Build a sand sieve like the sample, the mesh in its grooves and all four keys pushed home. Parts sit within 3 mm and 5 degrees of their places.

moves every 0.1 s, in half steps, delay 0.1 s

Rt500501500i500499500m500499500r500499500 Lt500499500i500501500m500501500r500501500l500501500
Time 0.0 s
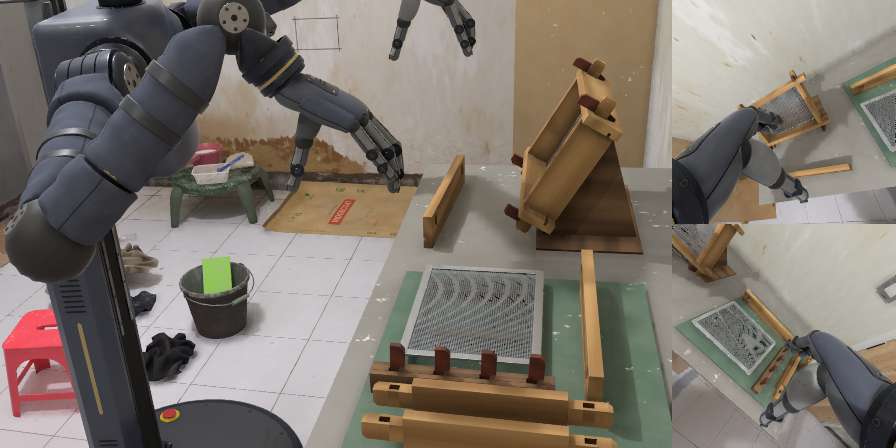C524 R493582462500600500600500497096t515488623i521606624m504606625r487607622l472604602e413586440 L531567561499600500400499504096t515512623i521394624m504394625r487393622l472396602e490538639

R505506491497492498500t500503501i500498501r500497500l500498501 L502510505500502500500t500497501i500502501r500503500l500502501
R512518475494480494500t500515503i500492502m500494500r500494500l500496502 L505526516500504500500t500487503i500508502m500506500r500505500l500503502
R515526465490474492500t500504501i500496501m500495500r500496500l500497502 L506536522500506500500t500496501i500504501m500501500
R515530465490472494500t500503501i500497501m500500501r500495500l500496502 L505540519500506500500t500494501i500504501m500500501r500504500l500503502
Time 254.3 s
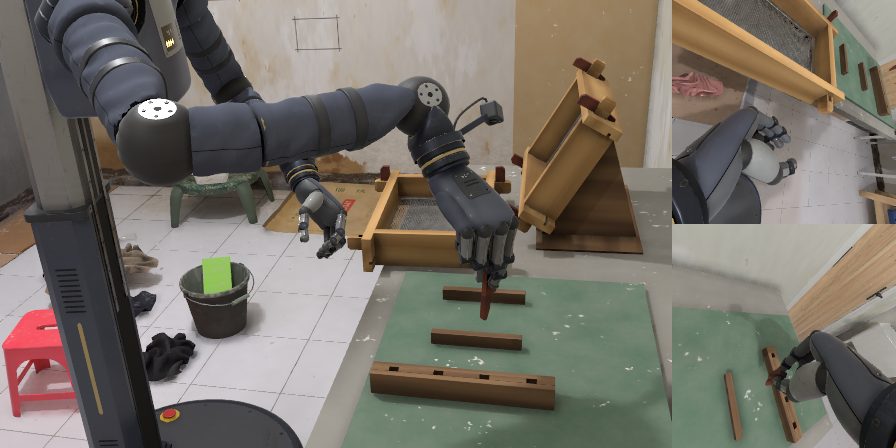C524 R535614458501600499557499418000t515537624i516556625m507545564r490542558l478542552e445564451 L477648560472537411414450506024t515473624i521433625m504434625r487433622l472431609e431606674

R485492526501466498500
R487494527503466499500
R486498529502466501500
R487498527500466500500
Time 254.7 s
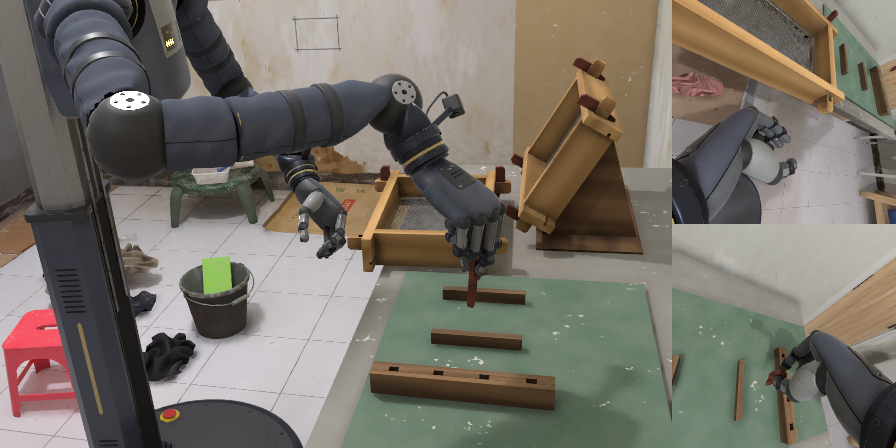C524 R532613464501600500576499435000t515537624i516556625m507545564r490542558l478542552e439560447 L477648560472537411414450506024t515473624i521433625m504434625r487433622l472431609e431606674

R485496526500466500500
R485496526500466500500
R483496527502466501500
R483494527502466501500
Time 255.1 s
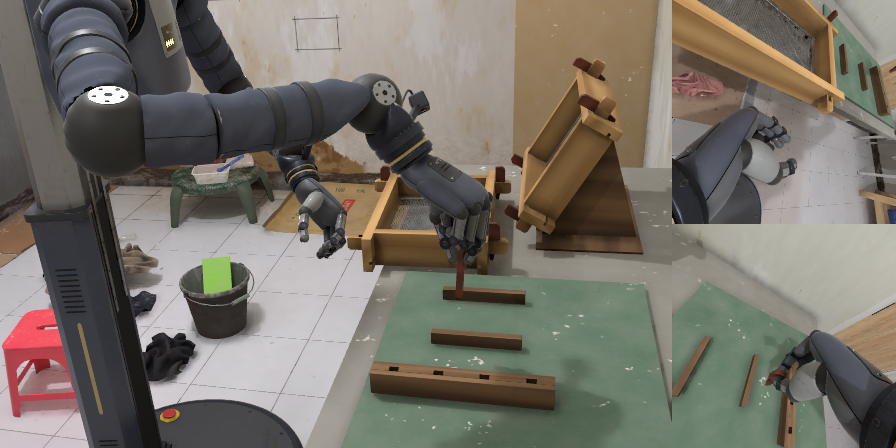C524 R528613469501600500590499456000t515537624i516556625m507545564r490542558l478542552e434558444 L477648560472537411414450506024t515473624i521433625m504434625r487433622l472431609e431606674

R486494529500464500500
R487498532500464500500
R488500539503466499500
R487500541503466499500
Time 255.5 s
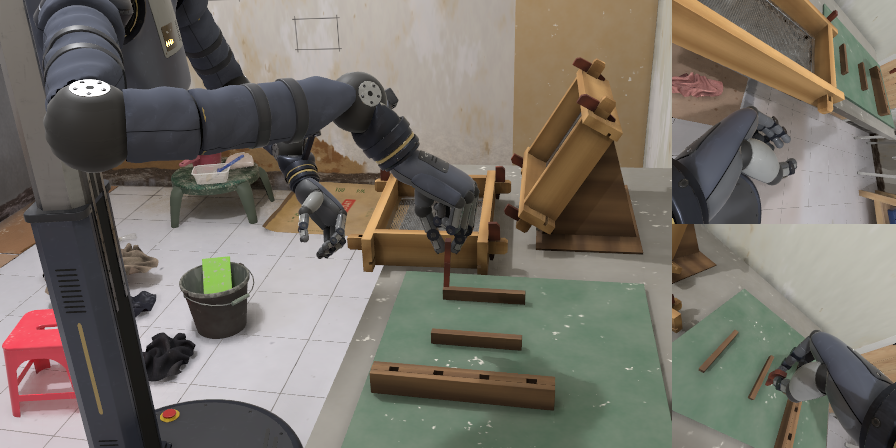C524 R525612476501600501598499482000t515537624i516556625m507545564r490542558l478542552e430555443 L477648560472537411414450506024t515473624i521433625m504434625r487433622l472431609e431606674

R487502541500466500500
R487502541500466500500
R486500542502466501500
R486498542502466501500
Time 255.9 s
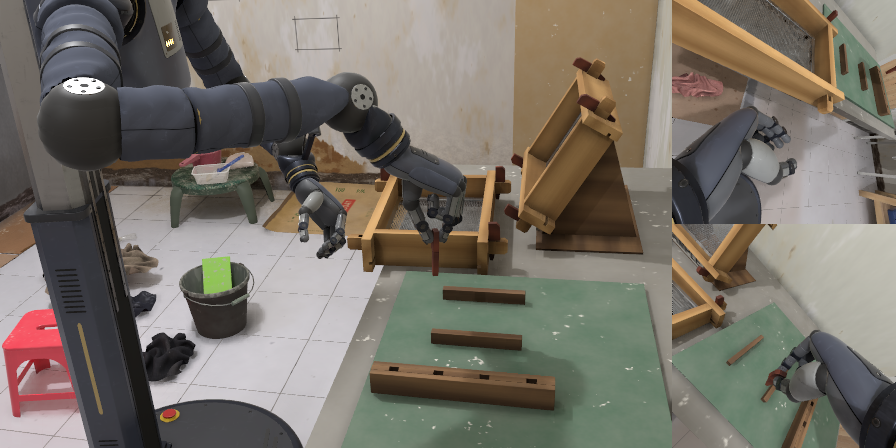C524 R522612485501600501600499507000t515537624i516556625m507545564r490542558l478542552e429555442 L477648560472537411414450506024t515473624i521433625m504434625r487433622l472431609e431606674

R486498542503466499500
R486500542503466499500
R487502541500466500500
R488502542500464500500
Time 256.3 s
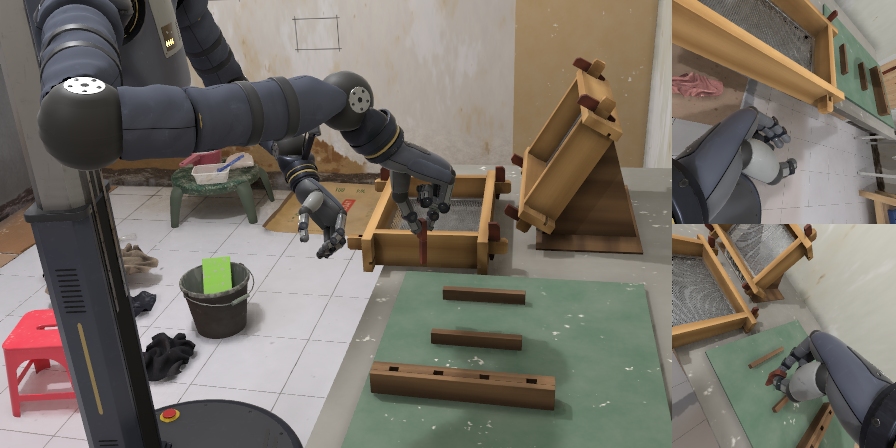C524 R519612494500600502595499533000t515537624i516556625m507545564r490542558l478542552e429555442 L477648560472537411414450506024t515473624i521433625m504434625r487433622l472431609e431606674

R488502542502464501500
R487502541502466501500
R487502541502466501500e514500503
R487502541502466501500
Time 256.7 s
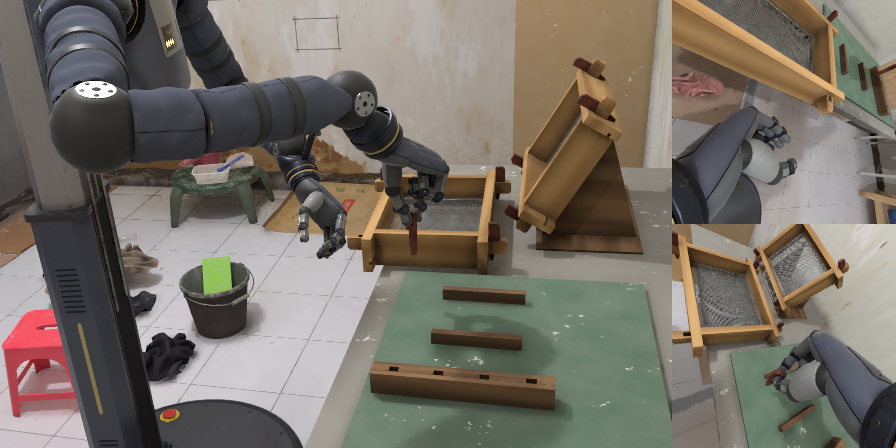C524 R516613503499600503583499556000t515537624i516556625m507545564r490542558l478542552e431556443 L477648560472537411414450506024t515473624i521433625m504434625r487433622l472431609e431606674

R487500541501466498500
R487500541500466500500
R488500539502466501500
R488502539502466501500
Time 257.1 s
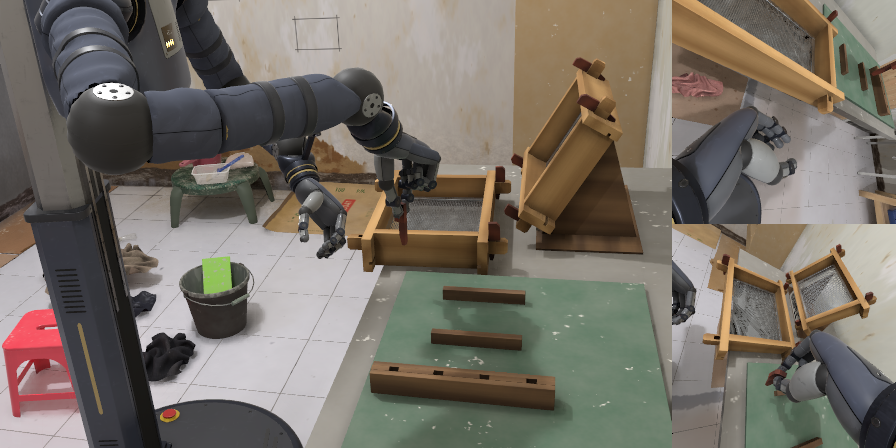C524 R513613511499600503565499576000t515537624i516556625m507545564r490542558l478542552e435557445 L477648560472537411414450506024t515473624i521433625m504434625r487433622l472431609e431606674

R487502541500466500500
R486500542500466500500
R484500541502466501500
R484500541502464501500
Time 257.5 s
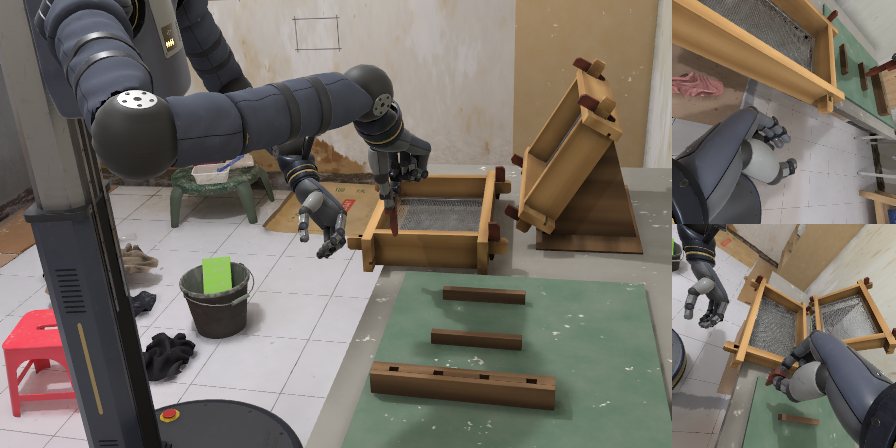C524 R510613520498600503544498590000t515537624i516556625m507545564r490542558l478542552e440560447 L477648560472537411414450506024t515473624i521433625m504434625r487433622l472431609e431606674

R481502542502466501500
R475506550500476500500
R465512559500486500500
R454518566
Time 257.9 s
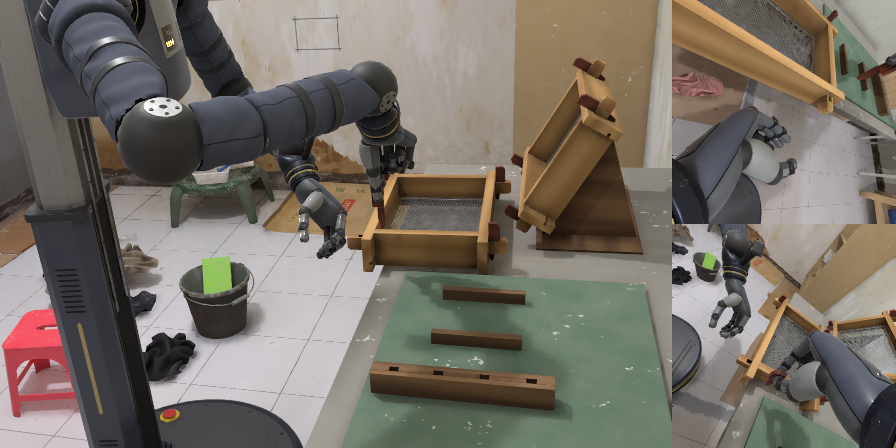C524 R505614530497600503524498597000t515537624i516556625m507545564r490542558l478542552e445563451 L477648560472537411414450506024t515473624i521433625m504434625r487433622l472431609e431606674

R454518566
R471510541
R490504515
hold
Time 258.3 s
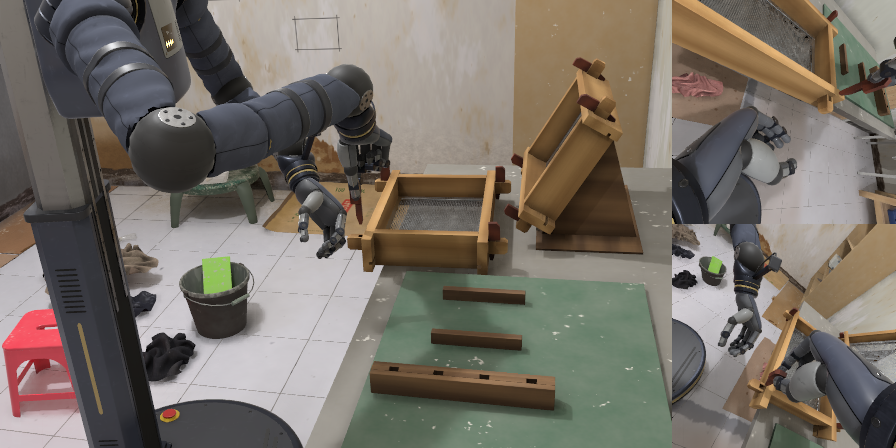C524 R497617541497600503522498597000t515537624i516556625m507545564r490542558l478542552e447567454 L477648560472537411414450506024t515473624i521433625m504434625r487433622l472431609e431606674

hold
hold
hold
R501510498502502501500
R503520495503504502500
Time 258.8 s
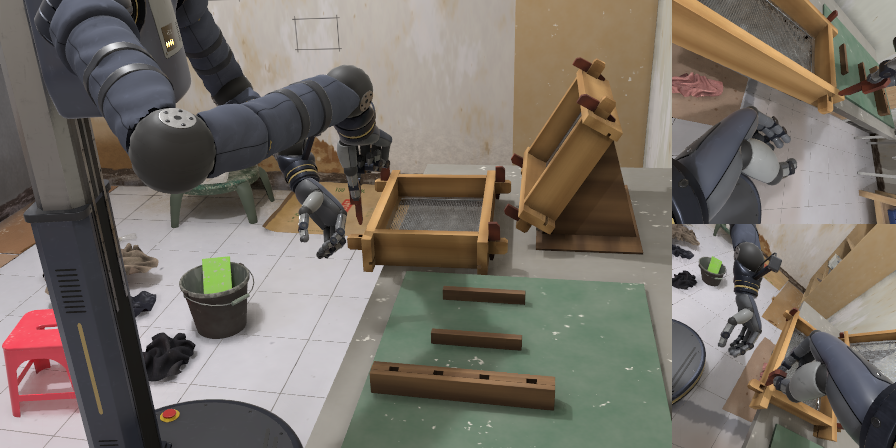C524 R497617541497600503522498597000t515537624i516556625m507545564r490542558l478542552e447567454 L477648560472537411414450506024t515473624i521433625m504434625r487433622l472431609e431606674

R502522492503504502500
R501518494503504502500
R501512498
R500504500
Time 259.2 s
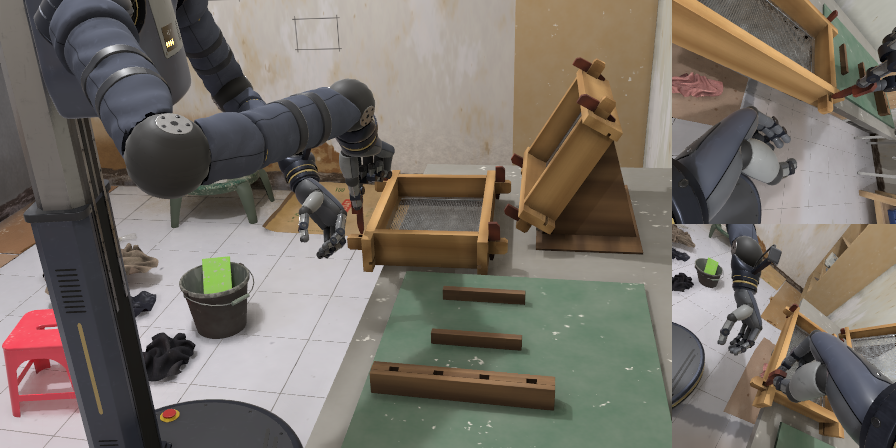C524 R498621540496600506525496597000t515537624i516556625m507545564r490542558l478542552e445569453 L477648560472537411414450506024t515473624i521433625m504434625r487433622l472431609e431606674

hold
hold
R500502500e501494498
R499504502
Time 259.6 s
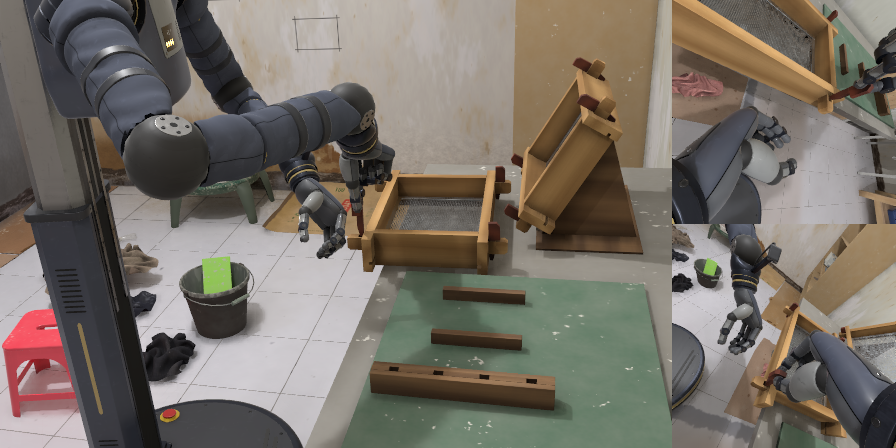C524 R498622540495600506526495597000t515537624i516556625m507545564r490542558l478542552e445569453 L477648560472537411414450506024t515473624i521433625m504434625r487433622l472431609e431606674

hold
hold
hold
R498502499
R498504499
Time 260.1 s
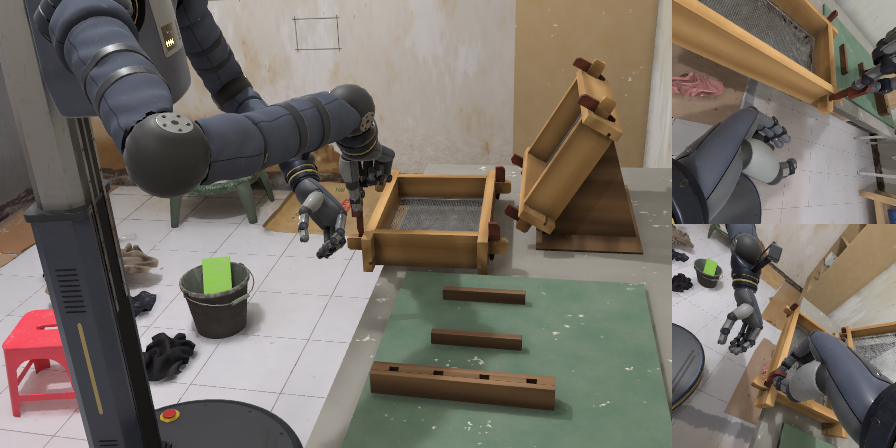C524 R498623540495600506526495597000t515537624i516556625m507545564r490542558l478542552e446568454 L477648560472537411414450506024t515473624i521433625m504434625r487433622l472431609e431606674

R500504500
hold
hold
hold
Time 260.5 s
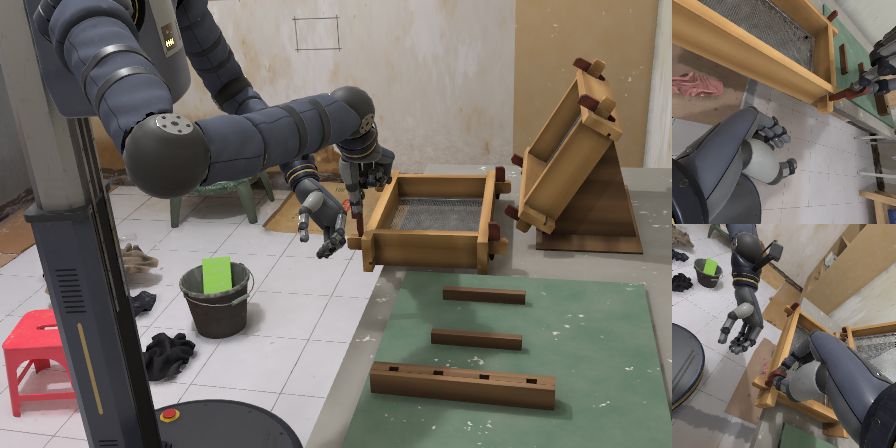C524 R498623540495600506526495597000t515537624i516556625m507545564r490542558l478542552e445569454 L477648560472537411414450506024t515473624i521433625m504434625r487433622l472431609e431606674

R501504498
R501508498
R500510500
R500510500
R498510499
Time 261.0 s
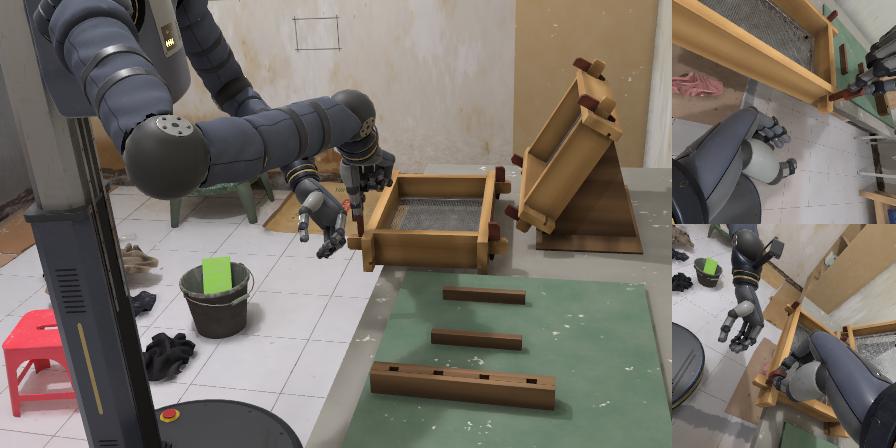C524 R498625540495600506526495597000t515537624i516556625m507545564r490542558l478542552e445569454 L477648560472537411414450506024t515473624i521433625m504434625r487433622l472431609e431606674

R498510499
R500512500
R500510500
R500506500
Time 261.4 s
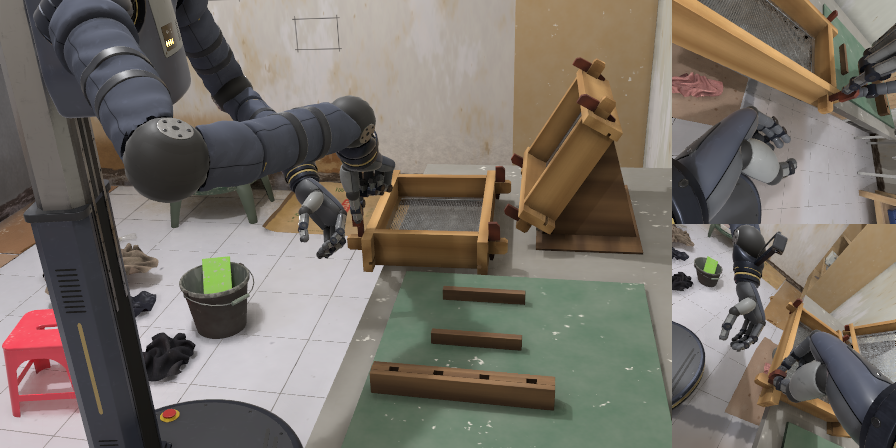C524 R498627540495600506526495597000t515537624i516556625m507545564r490542558l478542552e445570454 L477648560472537411414450506024t515473624i521433625m504434625r487433622l472431609e431606674

hold
hold
hold
R500504500t501510497i502489496r499501499
R500508500t502513496i503486495
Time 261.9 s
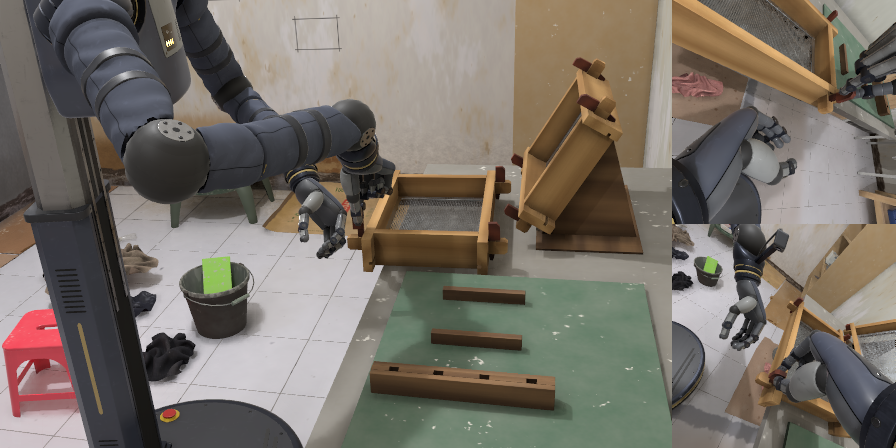C524 R498628540495600506526495597000t515537624i516556625m507545564r490542558l478542552e445570454 L477648560472537411414450506024t515473624i521433625m504434625r487433622l472431609e431606674

R499510502m500500499l500500499
R499508502i502486494r500501499
R499508502m500500499
R500510500
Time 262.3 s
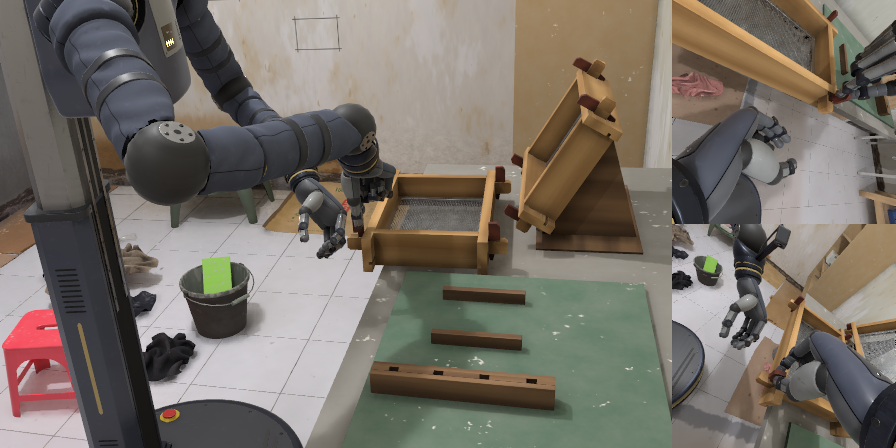C524 R498630540496600506526495597000t515538624i518555625m507545564r490543557l478542552e445571455 L477648560472537411414450506024t515473624i521433625m504434625r487433622l472431609e431606674

R500510500
R500510500
hold
hold
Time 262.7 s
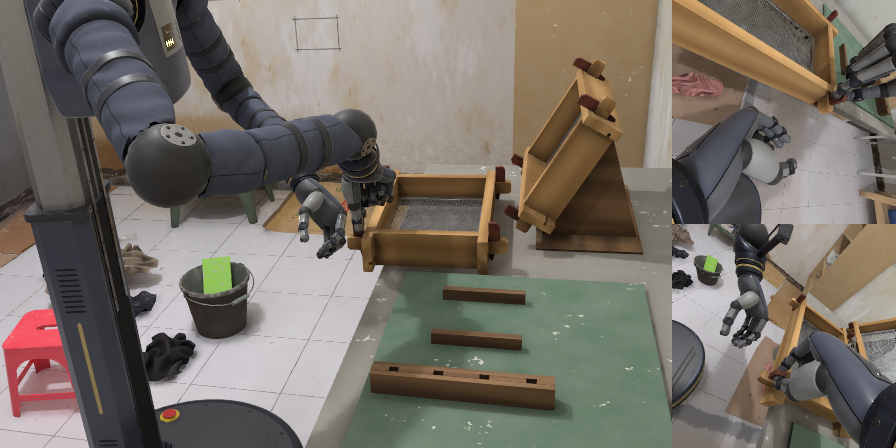C524 R498632540496600506526495597000t515537624i517555625m507545563r490543556l478542551e445572455 L477648560472537411414450506024t515473624i521433625m504434625r487433622l472431609e431606674

Rt502510497i502490497
Rt501503499i501497499
Rt500499500i500501500
R500504500t500498500i499502500
Rt500497500i499503500
Rt500496500i499504500
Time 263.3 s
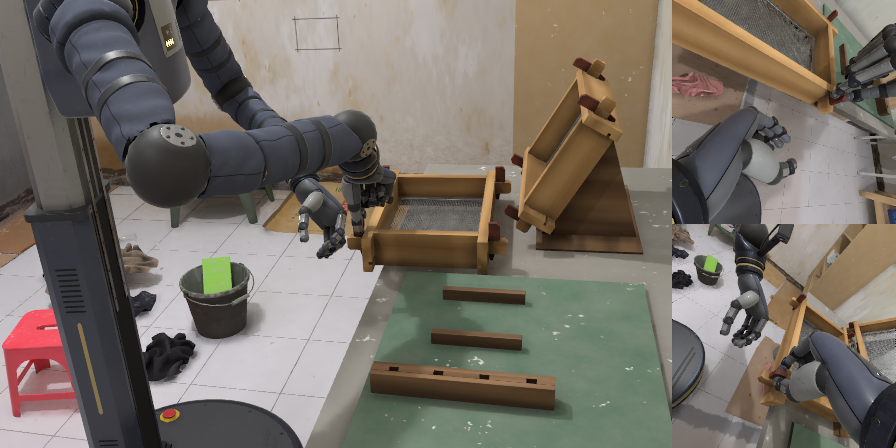C524 R498632540495600506526496597000t515535624i517557625m507545563r490543556l478542551e445572455 L477648560472537411414450506024t515473624i521433625m504434625r487433622l472431609e431606674

Rt500493500i499508500m500498503r500498503l501498502
Rt500494500i499507500m500498505r500499503l500499503
Ri499505500m500499508r500498506l501498506
Rr500499505
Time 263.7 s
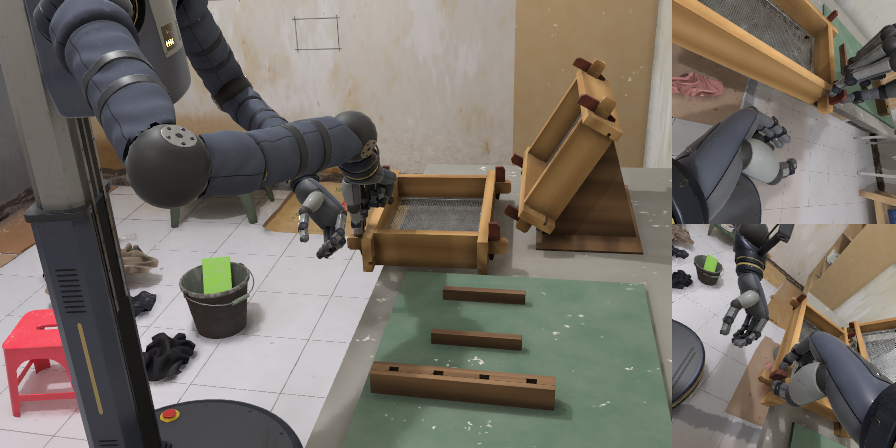C524 R498632540495600506526495597009t515529624i515564625m507543566r490541559l478540553e445572455 L477648560472537411414450506024t515473624i521433625m504434625r487433622l472431609e431606674

Ri500501500m500501504r500500504l500500503
Rm500500502r500500502l500500502
Rm499500502r500500502l500500502
Rm499500502
Rr500500502
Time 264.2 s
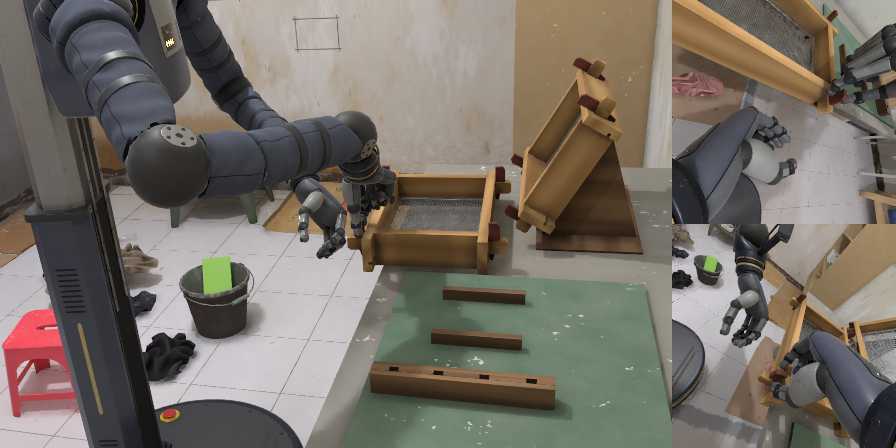C524 R498632540495600506526495597012t515528624i515566625m506543574r490541565l478539559e445572455 L477648560472537411414450506024t515473624i521433625m504434625r487433622l472431609e431606674

R500494500
R500472500
R504450500
R520456497
R539474492
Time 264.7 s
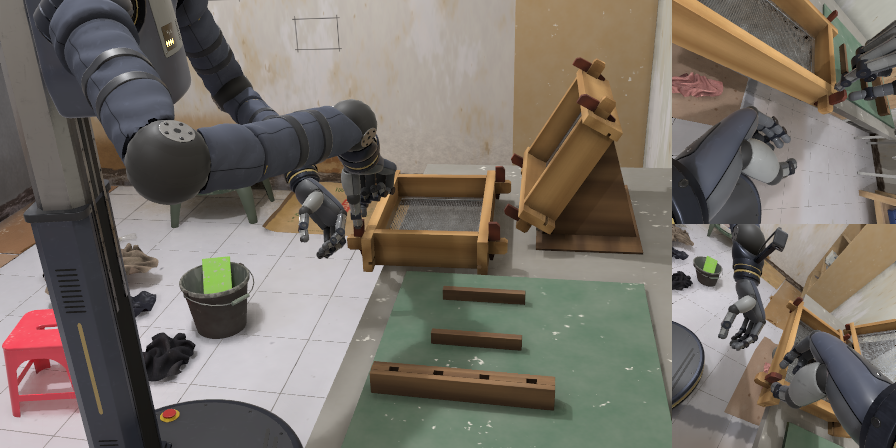C524 R498626540495600506526495597012t515528624i515566625m506543574r490541566l478539559e445570454 L477648560472537411414450506024t515473624i521433625m504434625r487433622l472431609e431606674

R552490488500498500500
R562496484498498499500
R563500480
R563500482497500498500
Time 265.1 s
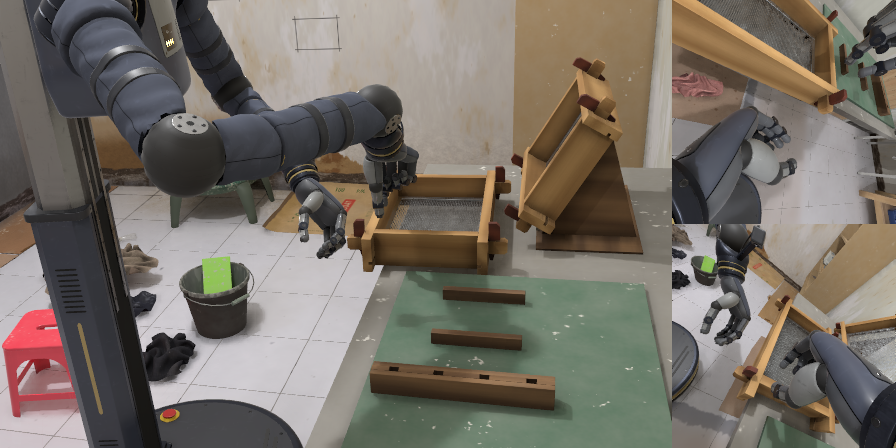C524 R511623537496600505525496597012t515528624i515566625m506543574r490541566l478539559e452570458 L477648560472537411414450506024t515473624i521433625m504434625r487433622l472431609e431606674

R560500483e532496520
R560498483499498497500e533496523
R562500484499498497500e533500527
R563500485497498498500e535498531
